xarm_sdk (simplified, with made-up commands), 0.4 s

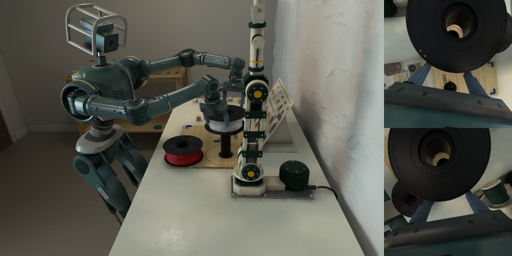R 579 -18 233, 5 31 -95, 99 -15 1, 81. L 610 180 234, -5 -32 -94, -99 16 0, 80. Base. Camera 875 -1164 786, -31 85 -44, 95 31 -6
right.set_servo_cartesian([579.0, -17.8, 233.3, 179.6, -18.3, 81.6])
right.set_gripper_position(622)
left.set_servo_cartesian([609.8, 179.7, 234.0, -179.7, -19.1, -99.2])
left.set_gripper_position(618)
base.move(0.0, 0.0, 0.0)

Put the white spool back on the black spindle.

right.set_servo_cartesian([577.6, -14.1, 209.9, 179.7, -19.1, 80.9])
right.set_gripper_position(618)
left.set_servo_cartesian([606.5, 173.0, 210.4, -179.4, -19.9, -100.3])
left.set_gripper_position(614)
